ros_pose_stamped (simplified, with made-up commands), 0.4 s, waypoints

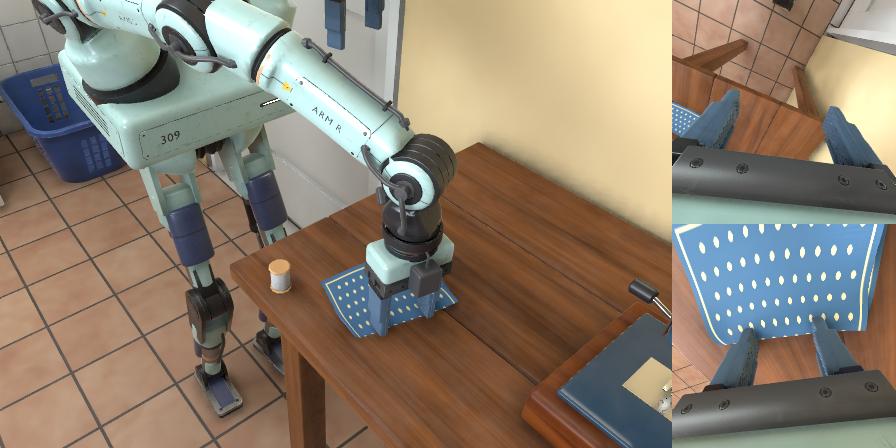R 561 -35 14, 0 0 -100, 21 98 0, 60. L 216 166 236, 0 0 -100, -26 97 0, 91. Camera 906 -421 591, -60 48 -64, 62 78 0
right_pose: {position: {x: 0.5608, y: -0.0349, z: 0.0143}, orientation: {x: -0.105, y: -0.994, z: 0.000, w: 0.002}}
right_gripper: {position: 0.0595}
left_pose: {position: {x: 0.2155, y: 0.1660, z: 0.2360}, orientation: {x: -0.129, y: 0.992, z: 0.000, w: 0.001}}
left_gripper: {position: 0.0914}

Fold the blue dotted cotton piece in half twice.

right_pose: {position: {x: 0.5568, y: -0.1149, z: 0.0143}, orientation: {x: 0.014, y: -1.000, z: -0.002, w: 0.000}}
right_gripper: {position: 0.0597}
left_pose: {position: {x: 0.2158, y: 0.1658, z: 0.2360}, orientation: {x: -0.129, y: 0.992, z: 0.001, w: 0.001}}
